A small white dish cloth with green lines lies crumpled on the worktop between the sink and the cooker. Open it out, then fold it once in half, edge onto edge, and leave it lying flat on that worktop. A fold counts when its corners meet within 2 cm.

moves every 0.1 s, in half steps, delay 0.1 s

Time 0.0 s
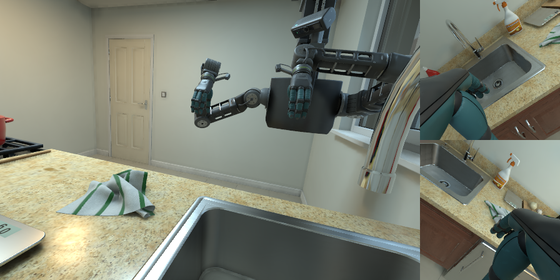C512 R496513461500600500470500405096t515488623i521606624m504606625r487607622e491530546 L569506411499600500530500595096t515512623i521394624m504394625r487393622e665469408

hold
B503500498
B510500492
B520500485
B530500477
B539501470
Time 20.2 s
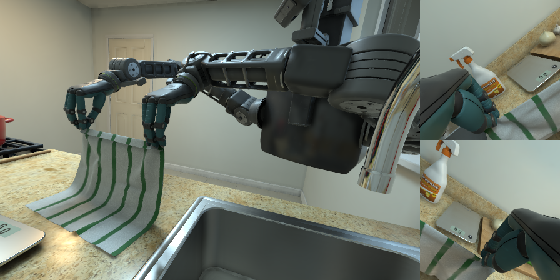C512 R419527379490597479457477413000t515540625i522550626m504548626r487547621e476473489 L473526352489597480543523587000t514459624i522451625m504450626r487453621e562487330

R533570566e519530562 L534568564504500498500
R533570566503500499500 L534568564
R531570565504500498500 L533568566
R531568565e521560562 L534568564501500498500
R531566561e528538554 L533566562
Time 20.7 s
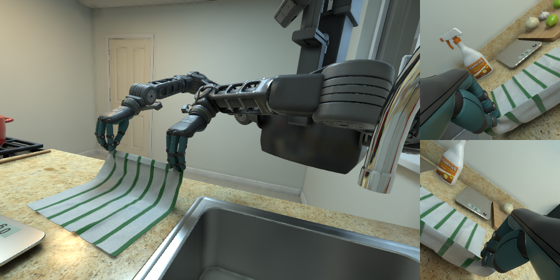C512 R428546397490598481456478413000t515540625i522550626m504548626r487547621e481484507 L482545370490598481543521588000t514459624i522451625m504450626r487453621e558496334

R530560555503500499500e529500534 L529560557
R524552549e526476518 L523550547501500498500
R518542541e520474510 L519540539
R516536535e516478505 L517534534e490530517
R514530532e514480504 L515530530e493540512
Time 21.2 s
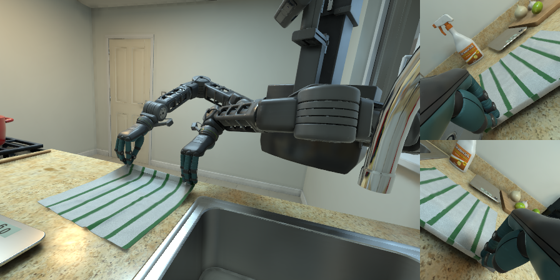C512 R436560411491598482456480412000t515540625i522550626m504548626r487547621e488485516 L489560385491598482543520588000t514459624i522451625m504450626r487453621e554504341

R509520520e508490502 L509518520e496530507
Re502498501
L499500497
hold
hold
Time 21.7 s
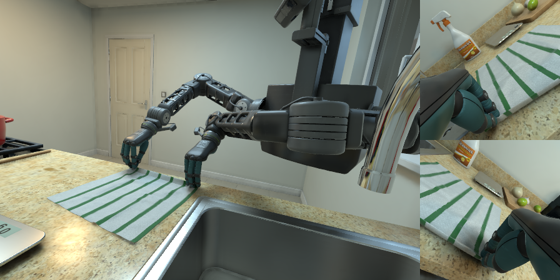C512 R438565415491598482456480412000t515540625i522550626m504548626r487547621e490482517 L491564389491598482543520588000t514459624i522451625m504450626r487453621e553510343

hold
Re501522510
Re502538520
Re502542520
Re502536515
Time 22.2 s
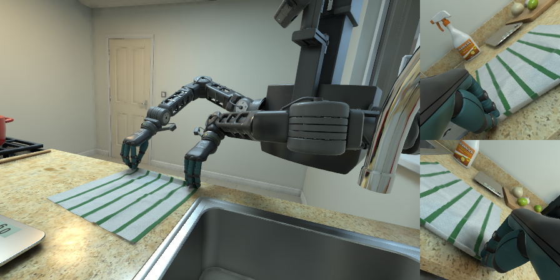C512 R438565416491598482456480412000t515540625i522550626m504548626r487547621e490487519 L491564389491598482544520588000t514459624i522451625m504450626r487453621e553510343

Re503534514
Re503530511
Re502528508
Re502526508
Re501524505
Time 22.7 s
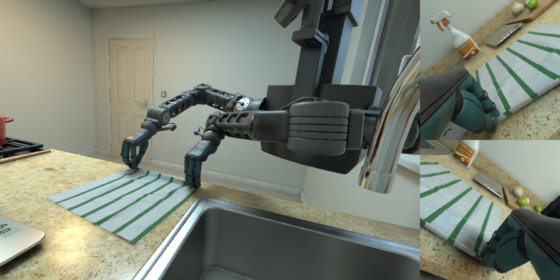C512 R438565415491598482456480412000t515540625i522550626m504548626r487547621e491495522 L491564389491598482544520588000t514459624i522451625m504450626r487453621e553510343

Re501522505
R500502500
Re501516503
hold
hold
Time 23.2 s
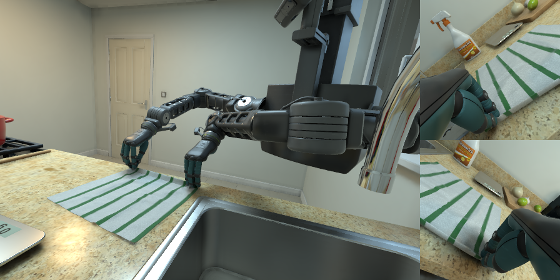C512 R438565416491598482456480412000t515540625i522550626m504548626r487547621e491501523 L491564389491598482543520588000t514459624i522451625m504450626r487453621e553510343

hold
R487468471509500496500 L487470471509500496500
R474436442517498491500 L475438445517500491500
R465422426518498490500 L467424427520500491500e526452448
R467426431520500491500 L468428429520500491500e527430458
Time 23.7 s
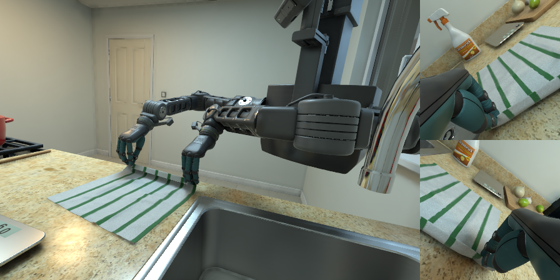C512 R435558410494599488456487411000t515540625i522550626m504548626r487547621e485507519 L489558383494599488544513589000t514459624i522451625m504450626r487453621e555507337

R469430435520500491500 L468428432520498491500e527432467
R468434432520500491500 L467432431521498489500e528442473
R465448423522500490500 L465448423522500490500e524458475
R463470415522500490500 L462470416521500492500e519486476
R465504414519500492500 L462502416517500491500e508514484
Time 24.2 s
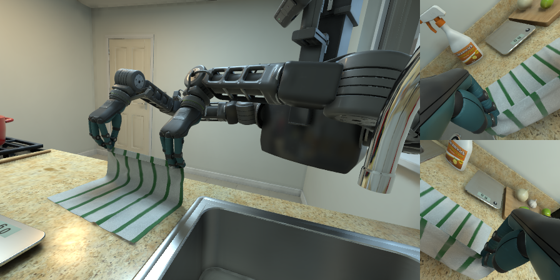C512 R426540391504600506456507410000t515540625i522550626m504548626r487547621e467520488 L480540365504600508543491590000t514459624i522451625m504450626r487453621e562492329

R466534421516500493500e483496388 L464534420514500492500e504530486
R467554427515500495500 L466554428513500494500e499540490
R468562429512500496500 L469562430512500496500e495550492
R468566432509500496500 L470564433509500496500
R471564436509500496500 L471562439509500496500
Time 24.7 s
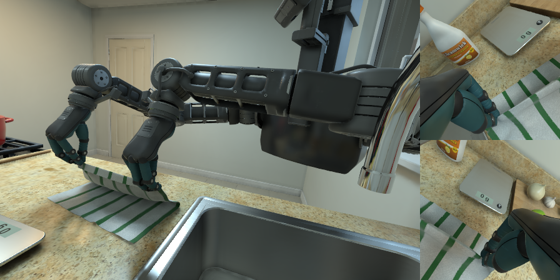C512 R417549370511597522458524413000t515541625i522550626m504549626r487547621e463520456 L470548344511597522542476587000t513459624i522451625m504450626r487453621e562500325

R478558454508500498500 L477556456508500498500
R488550474505500499500 L486548473505500499500
R493542489505500499500 L494540487504500498500
R497534493 L499534495504500498500
R498520496 L498520496
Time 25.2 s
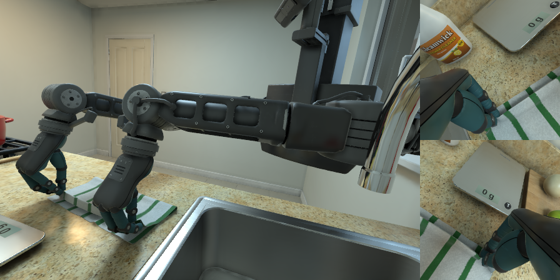C512 R412563360514595529459532415000t515541625i522550626m504549626r487547621e466521438 L465562333514595528541468585000t513459624i522451625m504450626r487453621e560509328

R498508499500500500500
hold
hold
hold
hold
R501502503
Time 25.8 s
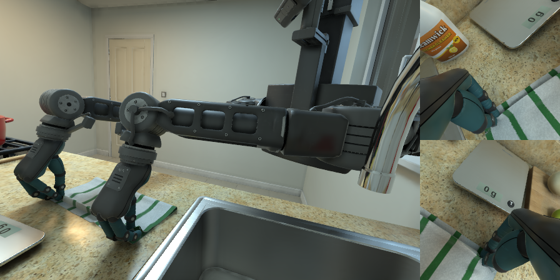C512 R411565359514595529459532415000t515541625i522550626m504549626r487547621e467521437 L465565333514595529541467585000t513459624i522451625m504450626r487453621e560510328

hold
hold
hold
R498498499t504533483i497481491m501490494r500502501 L499498497t506469484i497518491m501511494r500498501
R498496496t502515493i499498499m500502498r500509501 L499494495t503487493i498504497m500499497r499491501
R497494493t500492499i499512500m498516501r499521502 L499494495t502508499i499488500m499488500r499484501
